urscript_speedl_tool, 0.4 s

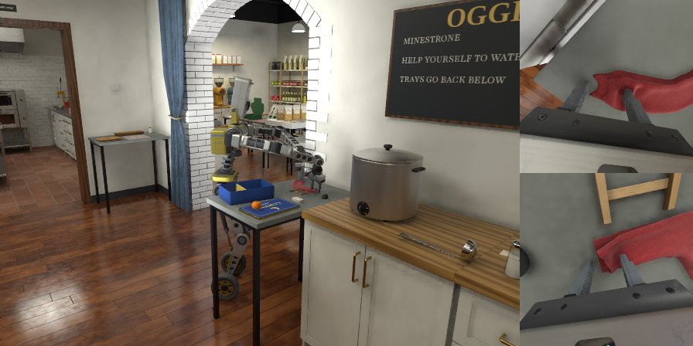R 364 725 2322, -2 98 18, -65 -15 75, 48. L 297 724 2592, 7 99 -14, -29 -12 -95, 63. Base. Camera 743, 0 25 97, 100 0 0

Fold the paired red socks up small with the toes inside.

speedl(in_tool([0.000, 0.018, 0.007, -0.01, 0.01, 0.00]), a=5) # right
rq_move(202) # right
speedl(in_tool([-0.001, 0.026, 0.008, 0.00, 0.00, 0.00]), a=5) # left
rq_move(185) # left
set_base([0.000, 0.000, 0.000])
